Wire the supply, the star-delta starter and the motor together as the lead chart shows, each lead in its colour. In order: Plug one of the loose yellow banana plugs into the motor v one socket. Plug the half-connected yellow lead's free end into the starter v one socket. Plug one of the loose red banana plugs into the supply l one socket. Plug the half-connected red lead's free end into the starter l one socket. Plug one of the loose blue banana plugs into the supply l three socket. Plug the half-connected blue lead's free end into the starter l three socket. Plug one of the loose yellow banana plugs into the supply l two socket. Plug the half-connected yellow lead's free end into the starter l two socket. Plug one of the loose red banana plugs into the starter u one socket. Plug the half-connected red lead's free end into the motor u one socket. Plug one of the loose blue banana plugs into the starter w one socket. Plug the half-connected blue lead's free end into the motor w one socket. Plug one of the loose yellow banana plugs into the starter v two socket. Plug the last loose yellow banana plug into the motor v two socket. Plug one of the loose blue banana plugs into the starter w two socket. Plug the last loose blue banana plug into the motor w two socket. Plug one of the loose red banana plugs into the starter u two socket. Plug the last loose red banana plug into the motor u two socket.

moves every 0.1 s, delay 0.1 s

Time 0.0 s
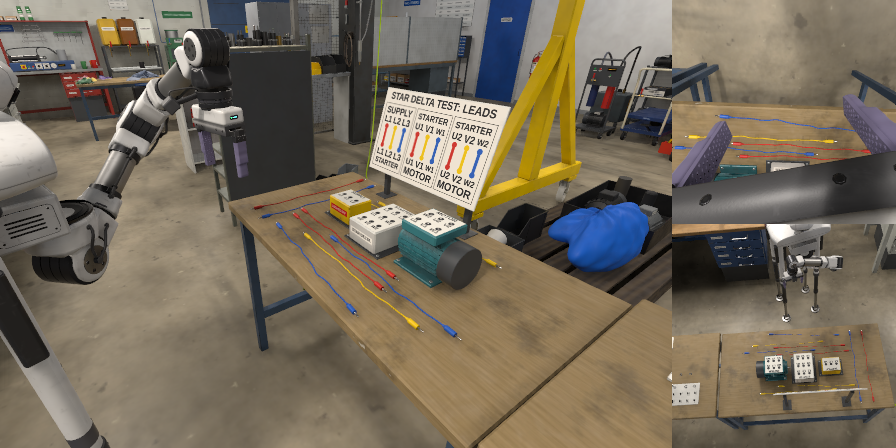C528 R441563434500600500424500565110e377548481

hold
R500498500
R500493500e500493500
R500486500e500486500
R500480500e500480500
R500475500e501477499
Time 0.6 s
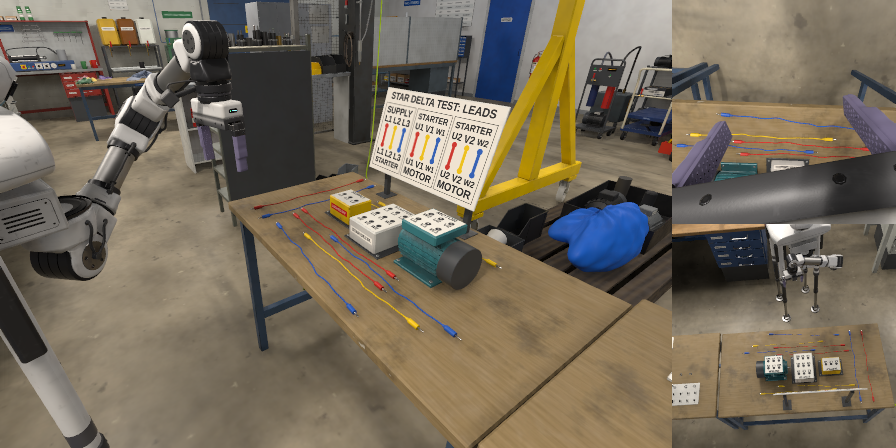C528 R441558434500600500424500565110e377544481

R500473500e501475498
R500475500e500476499
R500478500e500478500
R500478500e500478500
R500478500e500478500
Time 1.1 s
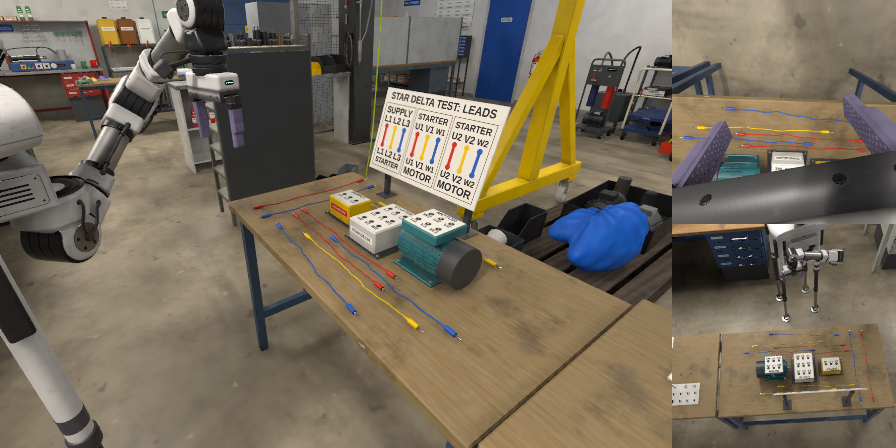C528 R441546434500600500424500565110e377532480

R500478500e500478500
R500479500e500478500
R500479500e500479501
R500478500e500478500
R500478500e500478500
